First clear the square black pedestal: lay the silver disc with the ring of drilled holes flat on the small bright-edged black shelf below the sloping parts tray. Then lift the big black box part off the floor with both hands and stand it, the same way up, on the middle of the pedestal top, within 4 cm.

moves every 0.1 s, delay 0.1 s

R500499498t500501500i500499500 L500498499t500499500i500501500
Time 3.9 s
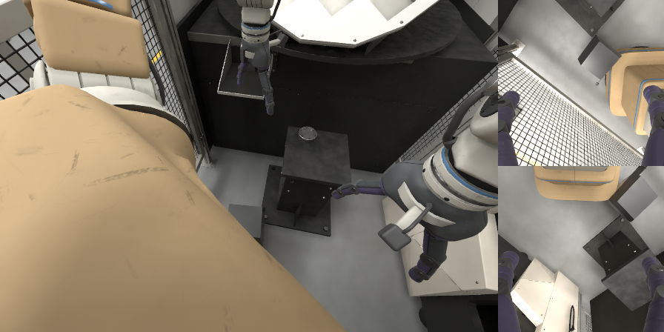C557 R548580272500600500446500584126t500426646i500574647e574504226 L503591368500600500555500416126t500575646i500426647e457495349 E557556

R500502500501494504500t500512500i500488500e506502497 L502497500501500499500t500495500i500505500
R500506503503486511500 L506494502502499498500i500505500
R501511507507476519500t500511499i500489499 L510492505503499496500t500495500i500505500
R502514510513468525500t500507499i500490499 L513490507504499495500t500496501i500507502
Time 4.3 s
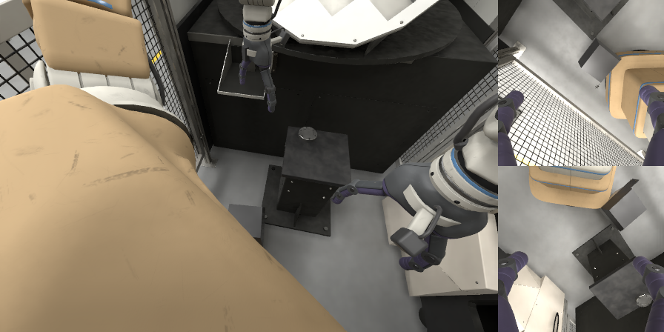C557 R548583273489599502435491575109t500437646i500562647e578506225 L505590369502600502555500417122t500570646i500431647e457494349 E557556

R504516513520464527500t500506500i500489500 L516488509505499494500t500485503i500524504
R507517514526464527500t500505500i500488500e537540476 L519486511506498493500t500496502i500508502
R511518514533467525500t500506500i500488500e533544473 L520485512506498492500t500488502i500519502
R515518515539471522500t500507500i500489500e527547473 L521485513507498491500t500508498i500487497
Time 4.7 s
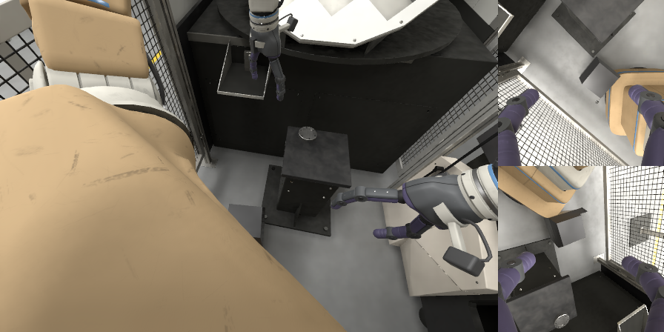C557 R549590280448584514420446525089t500444646i500550647e594520216 L513585374511599509557501418098t500561649i500446650e457494348 E557556

R520520514544477517500t500508500i500495500e521551472 L521485512507498491500
R524523512548483513500t500508500i500496500e516553471 L521484512507498492500
R529527509551490506500t500508500 L521485512507498492500i500493498
R534532508553496500500t500501500i500491499 L522485513507498491500t500501499
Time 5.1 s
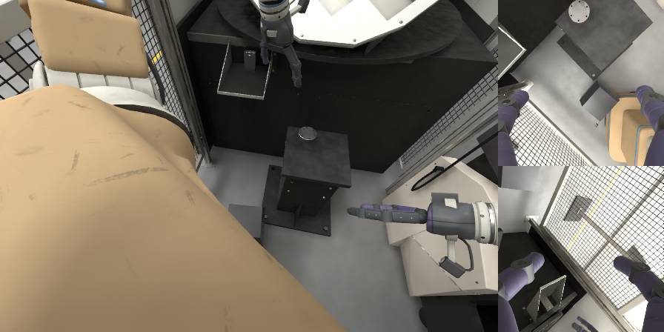C557 R557599287423552538436435459071t500454646i500542647e603540204 L522579381523596519560502420116t500567647i500435647e457493348 E557556

R535537504551502493500t500512499i500474495 L522484513507498491500
R536541499548507487500t500503500i500497500 L521485513507498492500
R534541494541511482500t500501500i500508501 L521485512506498492500
R532544489535514477500 L522485513506498491500
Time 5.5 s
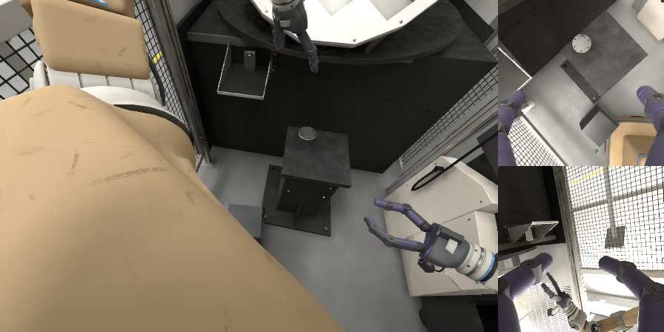C557 R572614289430523567429487431051t500461646i500529645e603563193 L532574387533590529562502422118t500567646i500433647e458493348 E557556

R530544485529515473500 L522485513507498491500
R527544482524515471500 L521485512507498491500
R524543479519514469500 L520486511507498492500
R521543476515513467500 L519486511506498493500
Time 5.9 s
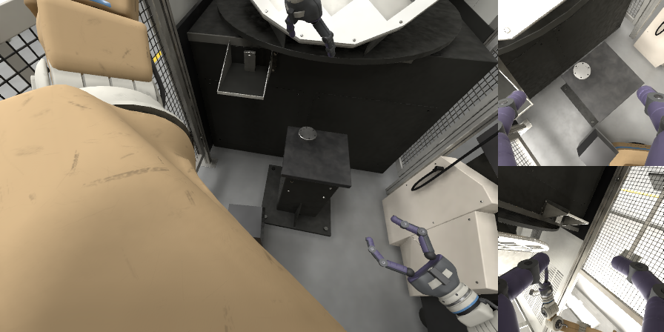C557 R585634283453516587424543451065t500458646i500541646e597579184 L542567393543582538565501424118t500568646i500433647e461493348 E557556

R518540475510512468500 L515489509505499494500
R515538474507510469500 L513490507504499494500
R511529477504508474500 L510492505503499495500
R507520483501505481500 L507494504503499497500
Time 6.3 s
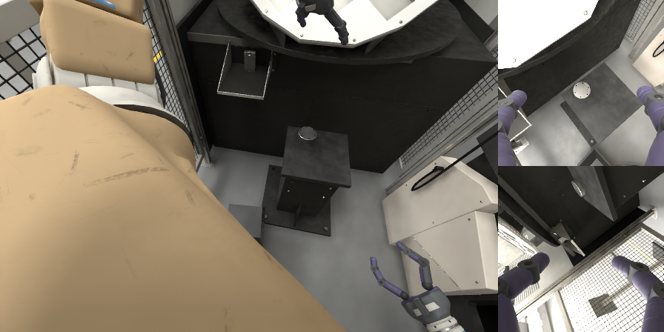C557 R593651273475521594448579469066t500458646i500541646e590588178 L549563398549575544566500425118t500568646i500433647e464493348 E557556

R504511489500503488500 L504496502502499498500
R501504495 L501497500
hold
hold
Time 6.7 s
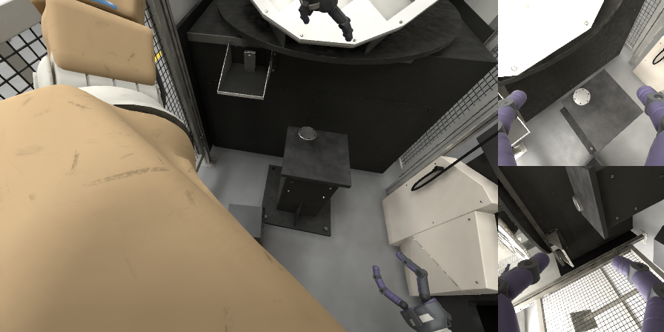C557 R595656269481524595459586471066t500458646i500541646e587591175 L551562399550573546567500426118t500568646i500433647e465494349 E557556

hold
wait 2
R499497499 L499497497
hold
L499497498
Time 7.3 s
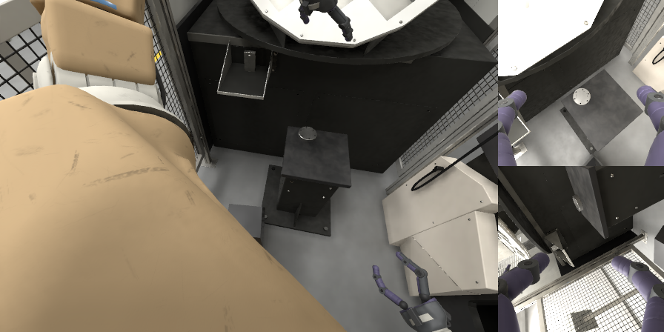C557 R595655269481524595459586471066t500458646i500541646e588591175 L550562399551573546567500426118t500568646i500433647e465494348 E557556

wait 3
R500499499 L499500499
R500502499e500505502 L500503499e503505501
R499506499e500509501 L500507499e504508500
R499510499e501512500 L499510499e504509498
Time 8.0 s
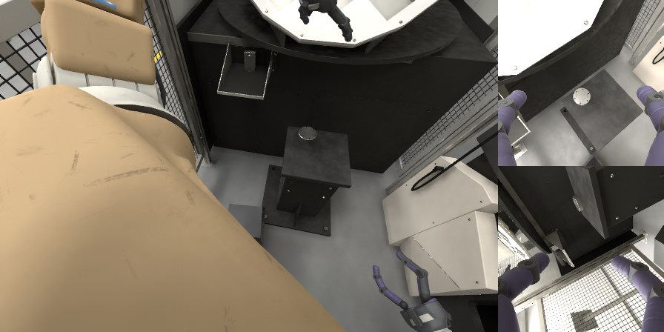C557 R595655269481524595459586471066t500458646i500541646e588591175 L550562399551573546567500426118t500568646i500433647e465494349 E557556

R500513499e501515500 L499512498e504511498
R499516499e502518500 L499515498e504515499
R499519499e501521500 L500518499e504519499
R500522499e500524501 L500521499e505520500
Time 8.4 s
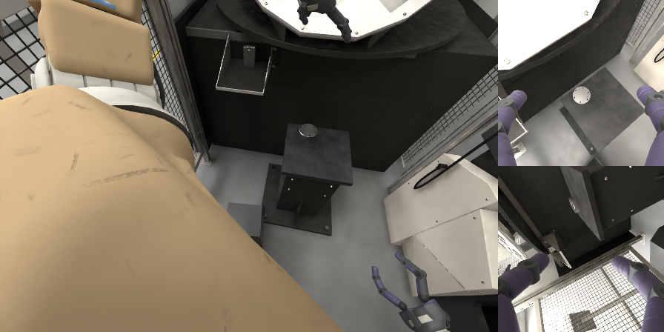C557 R594656268481524595459586471066t500458646i500541646e587591175 L550562398550573546567500426118t500568646i500433647e464492347 E557556

R500524499e498525502 L499524499e505521501
R499524499e498525502 L499524499e505521501
R499521500e500523501 L500521499e504521501
R499521499e501523501 L499522498e504521501
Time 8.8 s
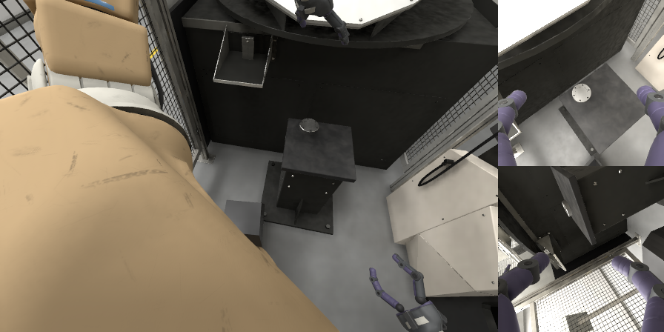C557 R593657267481524595459586471066t500458646i500541646e586592174 L548564398550573546567500426118t500568646i500433647e464492346 E557556

R500520499e502521500 L499520499e504520501
R500520499e502522499 L500519499e504521501
R500520499e503522499 L500519499e504521501
R499520499e503522500 L499520499e504521501
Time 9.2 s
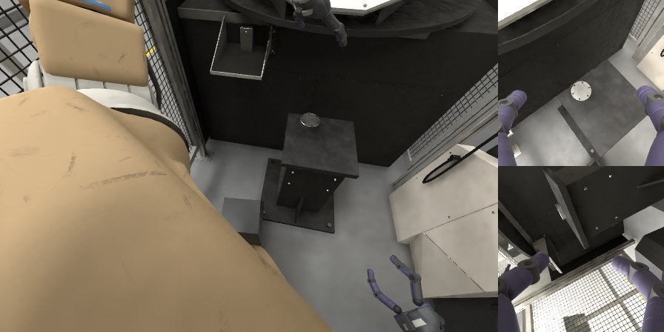C557 R591657267481524595459586471066t500458646i500541646e585592172 L547564397550573546567500426118t500568646i500433647e463491346 E557556

R499519499500500501500e504521499 L499519499e503521501
R499520499e503522499 L500520498e503522502
R499521499e502523500 L500521498500500501500e504522502
R500519500e503521500 L500519499e504521501
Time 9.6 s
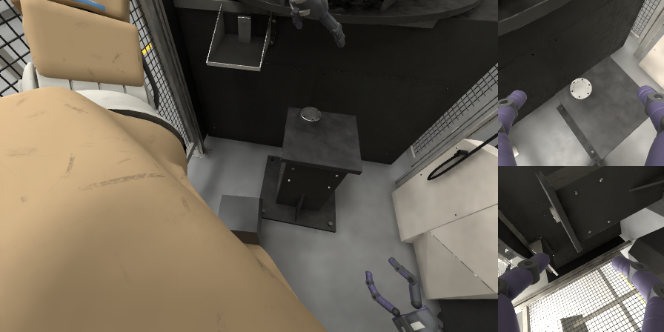C557 R589657265481524595458586470066t500458646i500541646e585591170 L545564395550573546567500426118t500568646i500433647e461490345 E557556

R500520500e503522500 L499521499e503521502
R500520499e503522500 L499520499e503521501
R499521499e502522500 L499521499e503521502
R499520499e502521500 L499520499e503521502
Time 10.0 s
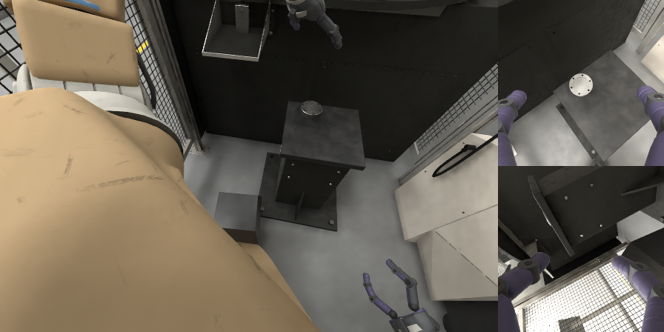C557 R587657264481524595458586470066t500458646i500541646e584591168 L543564394550574546567500426118t500568646i500433647e459490344 E557556

R499519499500500500500e503521500 L499519500e503520502
R500518499e504520499 L500518499e503520502
R500519499e504521499 L500518499e503520502
R500518499e504521499 L500518499e502520501
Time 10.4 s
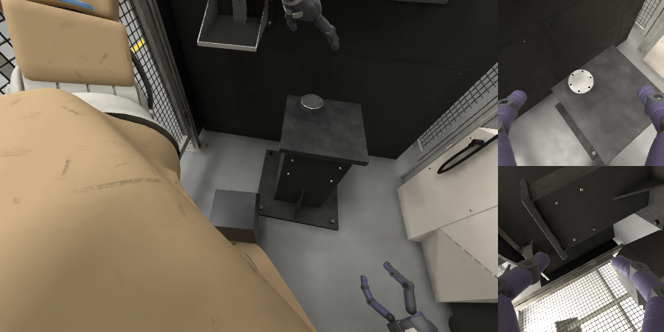C557 R585657262481524595458586470066t500458646i500541646e583591166 L541564393550574546567500426118t500568646i500433647e457489343 E557556

R499521499e503523500 L499520499e503521502
R499520500e503522500 L499520499e502521502
R499520500e503522500 L499520499e503521502
R500520500e503522500 L500520499e503521503
